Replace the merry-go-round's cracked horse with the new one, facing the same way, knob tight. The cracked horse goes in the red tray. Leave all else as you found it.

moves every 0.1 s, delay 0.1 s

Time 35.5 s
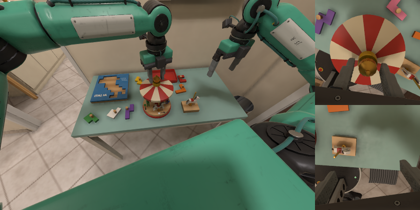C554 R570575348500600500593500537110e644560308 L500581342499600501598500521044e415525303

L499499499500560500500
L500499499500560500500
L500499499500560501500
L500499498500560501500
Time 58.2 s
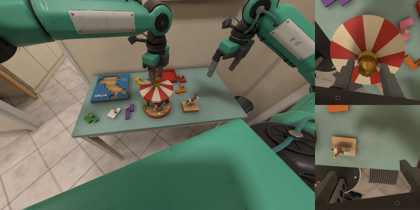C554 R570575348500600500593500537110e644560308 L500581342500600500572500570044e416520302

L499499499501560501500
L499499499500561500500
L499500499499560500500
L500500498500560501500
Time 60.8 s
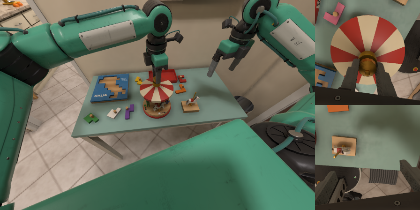C554 R570575348500600500593500537110e644560308 L500581342500600501533501406028e415537307

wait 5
L499499499500487500500
L499499499500465500500
L500499499501450499500
L500499499501444499500
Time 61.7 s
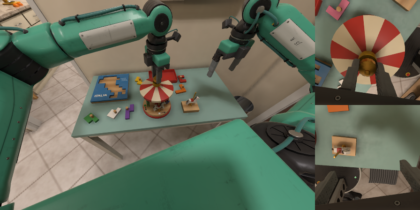C554 R570575348500600500593500537110e644560308 L500581342499600501562501422028e415535306

L499499498500444500500
L499499498500444500500
L500499498500456499500
L500499498500478499500
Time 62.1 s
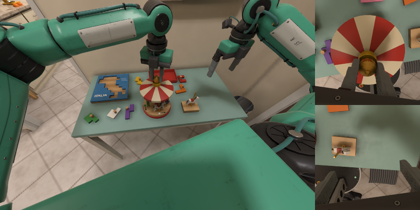C554 R570575348500600500593500537110e644560308 L500580342499600501600501492028e415533306

hold
hold
L500498498500500500500
L500497498
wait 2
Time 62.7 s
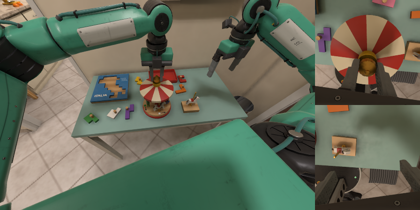C554 R570575348500600500593500537110e644560308 L500580342499600500600501503028e415533305

hold
hold
L499498499
hold
hold
L500498498500500500516
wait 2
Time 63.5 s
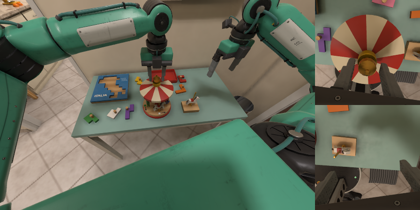C554 R570575348500600500593500537110e644560308 L500580342499600500600501503044e415533306

L499499499
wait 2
L499500499
L499501498
L499501498
L499501498
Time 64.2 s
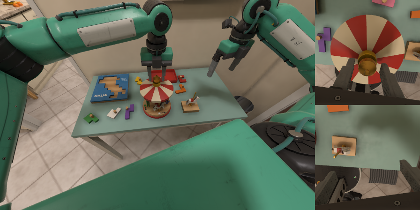C554 R570575348500600500593500537110e644560308 L500581342499600500600501503044e415533306

hold
hold
hold
L500499499500500500497
hold
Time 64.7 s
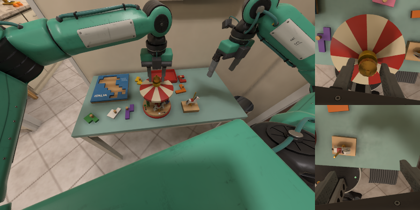C554 R570575348500600500593500537110e644560308 L500581342499600500600501503044e415533306

hold
L499499498501500500497
hold
L499499499500500500497
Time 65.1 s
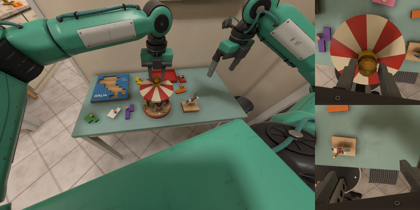C554 R570575348500600500593500537110e644560308 L500581342499600501600501503038e414533306

hold
L500499499500500500497
hold
L499499498500500500497
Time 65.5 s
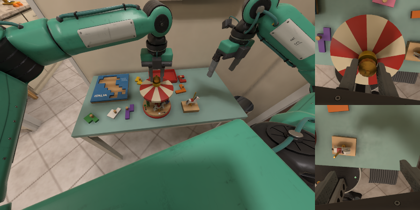C554 R570575348500600500593500537110e644560308 L500581342499600500600501503032e415533306

L499499498
L499499498500500500497
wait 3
L499499499
hold
hold
L499499499501495500500
L499499499501487500500
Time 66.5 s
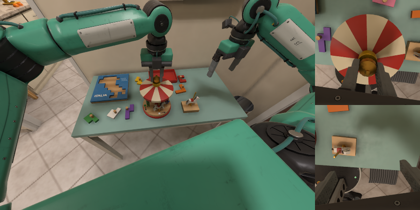C554 R570575348500600500593500537110e644560308 L500581342499600500600501504028e414533306

L499499499500481499500
L500499499500480499500
L500499499500480500500
L500499498500479500500
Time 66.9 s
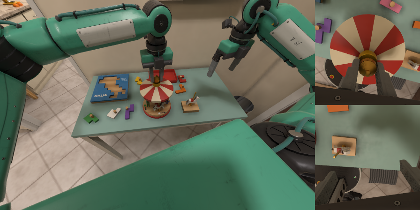C554 R570575348500600500593500537110e644560308 L500581342499600500595501530028e415532305

L499499498501479500500
L499499498501479500500
L499499498500479500500
L499499498500480500500
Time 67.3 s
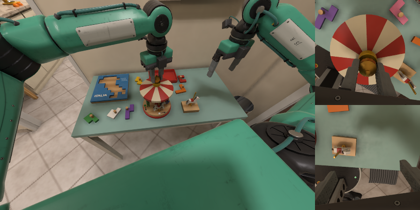C554 R570575348500600500593500537110e644560308 L500581342499600501581500558028e414531305

L499499499500480500500
L499499499500480500500
L499499499500479500500
L499499499500480500500
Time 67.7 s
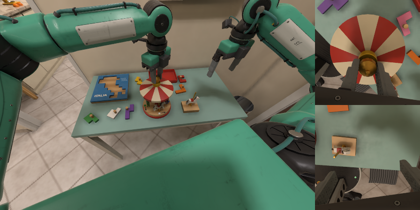C554 R570575348500600500593500537110e644560308 L500581342499600500560500580028e415530305

L499499498500488500500
hold
hold
L499499498500497500500
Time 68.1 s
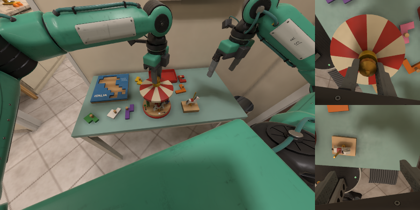C554 R570575348500600500593500537110e644560308 L500581342499600500547500588028e415529304

L499499499500483500500
L500499499501468500500
L500499499501460500500
L499499499500458500500
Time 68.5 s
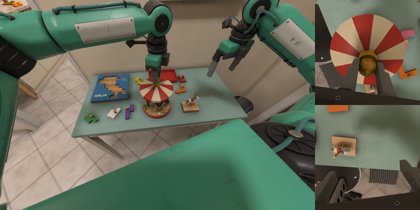C554 R570575348500600500593500537110e644560308 L500581342499600500517500599028e415527304

L499499499500468500500
L499499499501484500500
hold
hold
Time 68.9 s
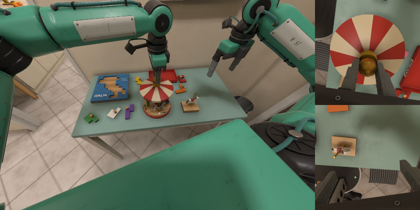C554 R570575348500600500593500537110e644560308 L500581342499600500479500598028e415526304

L499499499500500500516
hold
hold
L500499498
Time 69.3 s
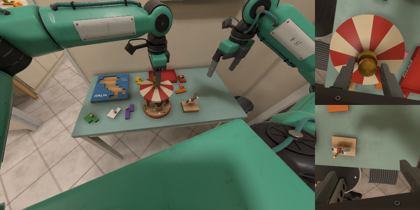C554 R570575348500600500593500537110e644560308 L500581342499600500479500598044e415526304

hold
hold
hold
L499499499500513500500
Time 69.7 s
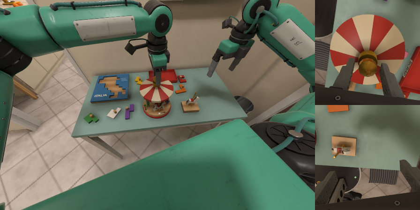C554 R570575348500600500593500537110e644560308 L500581342499600500479500598044e415526304

L499499499500537500500
L499500499500554500500
L499499499500560500500
L499499499500560500500
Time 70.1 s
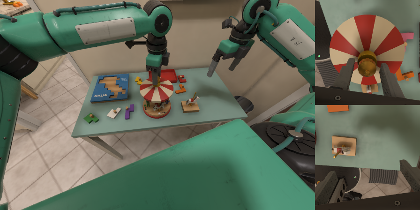C554 R570575348500600500593500537110e644560308 L500581342499600500547500588044e415531305

L499499499500560500500
L500500498500560500500
L500499498500560501500
L499499499500561501500
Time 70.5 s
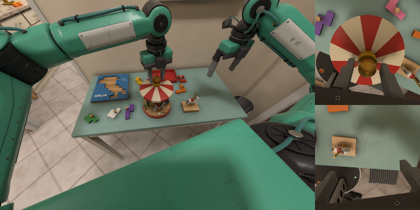C554 R570575348500600500593500537110e644560308 L500581342500600501598500519044e414537307

L499499498500560501500
L500499498500560500500
L500499498499560500500
L499500499499560500500
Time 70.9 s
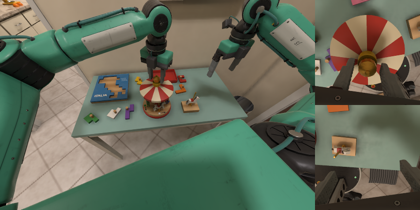C554 R570575348500600500593500537110e644560308 L500581342500600500576500435044e415542308

L499500499500560501500
L500499499501547500500
L500499498500523500500
L499499498500506500500
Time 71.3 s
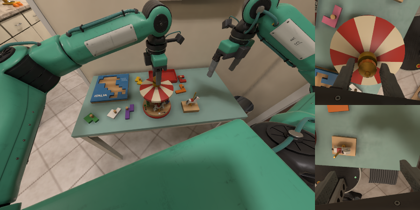C554 R570575348500600500593500537110e644560308 L500581342500600500521500402044e415545308

hold
hold
L499499499
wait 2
L499499499500500500497
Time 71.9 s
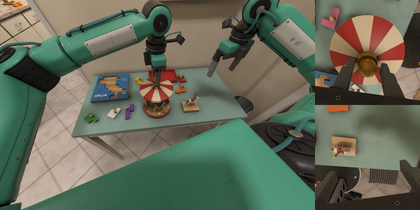C554 R570575348500600500593500537110e644560308 L500581342500600500520500402044e415545308

hold
hold
L500499498500500500497
hold
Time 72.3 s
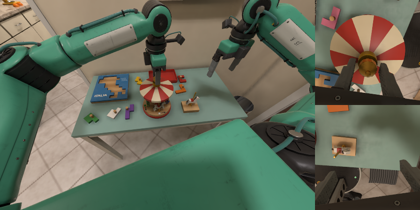C554 R570575348500600500593500537110e644560308 L500581342500600500520500402038e415545308

L500499499500500500497
hold
L499499499501500500497
hold
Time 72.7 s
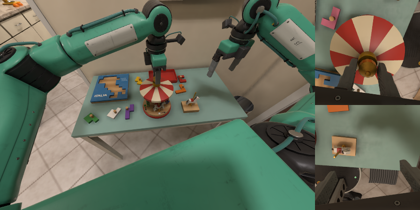C554 R570575348500600500593500537110e644560308 L500581342500600500520500402032e415545308

L499499498500500500497
hold
L500499499500500500497
hold
hold
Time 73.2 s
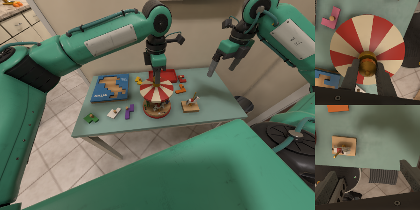C554 R570575348500600500593500537110e644560308 L500581342500600500520500402028e416545308

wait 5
L499499499500487500500
L499499499500465500500
L500499499501449500500
L500499499501444500500
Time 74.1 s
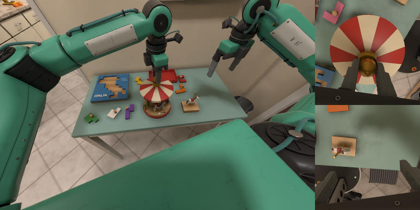C554 R570575348500600500593500537110e644560308 L500581342499600500552500414028e415545308

L499499498501444499500
L499499498501444499500
L499499498500444500500
L500499498500443500500
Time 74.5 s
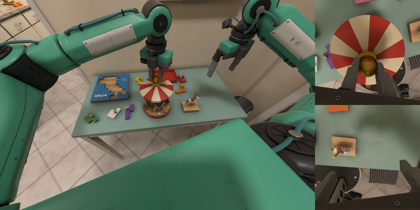C554 R570575348500600500593500537110e644560308 L500581342500600501598501481028e415544308

L500499498500443500500
L500499498501444499500
L500499498501444500500
L499499499500444500500
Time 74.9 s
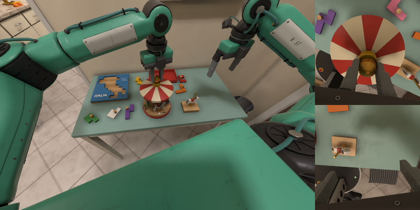C554 R570575348500600500593500537110e644560308 L500581342499600501580500560028e415542308

L499499499500444499500
L499499499501445499500
L499499499501454500500
L499499499500464500500
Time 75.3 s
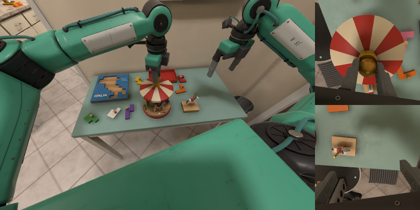C554 R570575348500600500593500537110e644560308 L500581342499600500511500599028e415540307

L500499499500475500500
L500499499500488500500
hold
hold
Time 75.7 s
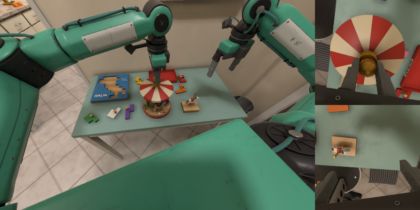C554 R570575348500600500593500537110e644560308 L500581342499600500481500598028e415540307

L500498499e501494499
L500497499e500491498
hold
hold
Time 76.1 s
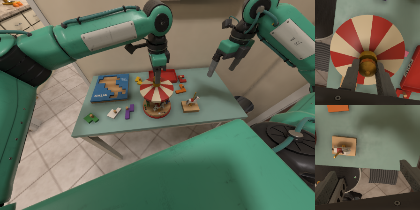C554 R570575348500600500593500537110e644560308 L500581342499600500482500598028e415538307

hold
L499499498500500500516
hold
hold
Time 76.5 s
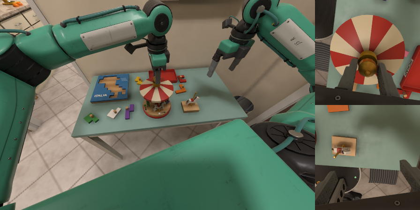C554 R570575348500600500593500537110e644560308 L500581342499600500482500598044e415538307

hold
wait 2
L500499499500513500500
L500499499500537500500
L499499499500554500500
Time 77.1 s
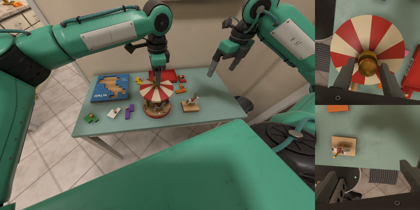C554 R570575348500600500593500537110e644560308 L500581342499600500496500600044e415539307

L499500498500560500500
L499500498500561500500
L499499499500560500500
L499499499500560501500
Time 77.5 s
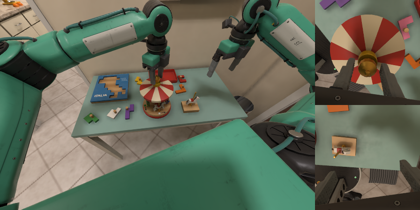C554 R570575348500600500593500537110e644560308 L500581342499600501575500566044e415543308

L500499499500560501500
L500499499500560500500
L499499499499560500500
L499499498500560500500
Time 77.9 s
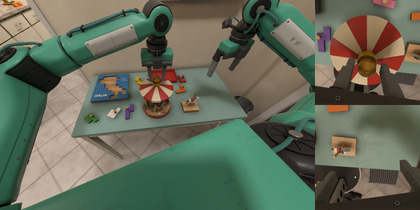C554 R570575348500600500593500537110e644560308 L500581342499600501598501483044e416547308

L499499498500560500500
L499500499500560501500
L499500499500560501500
L500499499500547500500
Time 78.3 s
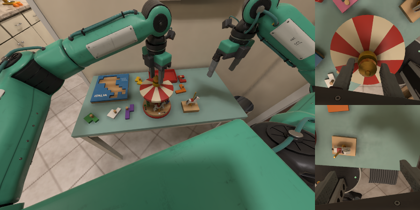C554 R570575348500600500593500537110e644560308 L500581342500600501548501412044e416549309

L500499498500523500500
hold
hold
L499499499500500500500
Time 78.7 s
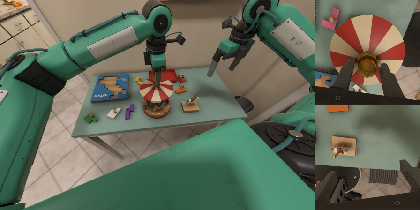C554 R570575348500600500593500537110e644560308 L500581342500600501518501402044e416550309

hold
hold
L499499499500500500497
hold
L500499498501500500497
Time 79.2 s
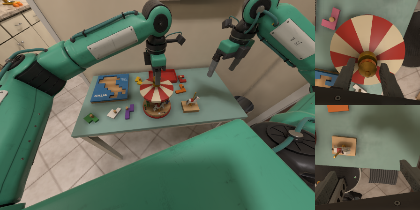C554 R570575348500600500593500537110e644560308 L500581342500600500518500402041e416550309

L500499498
L499499499500500500497
L499499499
L500499498500500500497
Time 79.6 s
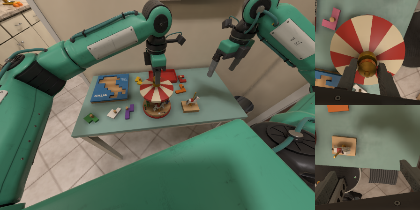C554 R570575348500600500593500537110e644560308 L500581342500600501518501402035e416550309

L500499498
L499499499500500500497
L499499499
L499499499500500500497
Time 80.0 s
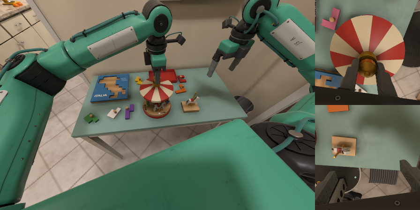C554 R570575348500600500593500537110e644560308 L500581342500600501518501402029e416550309

hold
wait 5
L499499499500487500500
L499499499501465500500
L500499498501449500500
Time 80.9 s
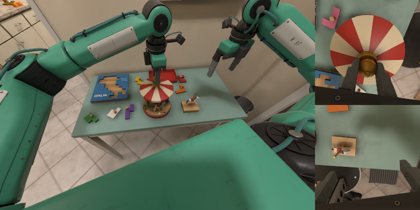C554 R570575348500600500593500537110e644560308 L500581342499600501532501405028e416550309

L499499498501445499500
L499499498500444499500
L499499498500444500500
L500499498500443500500
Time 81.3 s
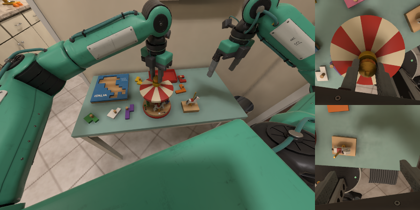C554 R570575348500600500593500537110e644560308 L500581342499600501591501459028e416550309

L500499498501444500500
L500499498501444500500
L499499499500444500500
L499499499500443499500
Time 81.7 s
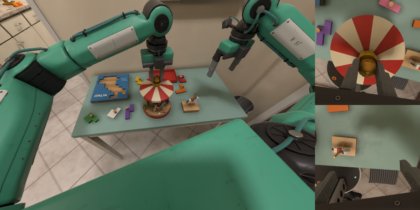C554 R570575348500600500593500537110e644560308 L500581342498600501592501540028e417549309

L500499499501444499500
L500499498501444500500
L500499498500444500500
L499499499500444500500
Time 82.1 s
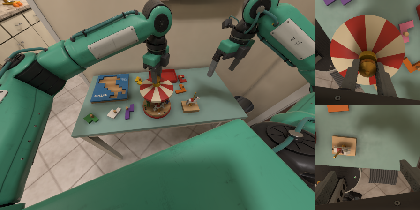C554 R570575348500600500593500537110e644560308 L500581342499600500532500595028e417549309

L499499499501456500500
L500499499501478500500
L500499498
hold
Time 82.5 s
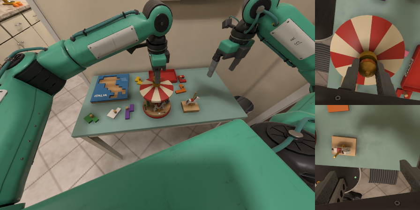C554 R570575348500600500593500537110e644560308 L500581342499600500481500598028e417549309

hold
L499498499500500500500e501496500
L499497499e499493499
Le499494499
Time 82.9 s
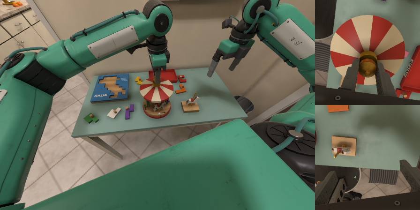C554 R570575348500600500593500537110e644560308 L500581342499600500481500598028e416548309

hold
hold
hold
hold
Le501497500
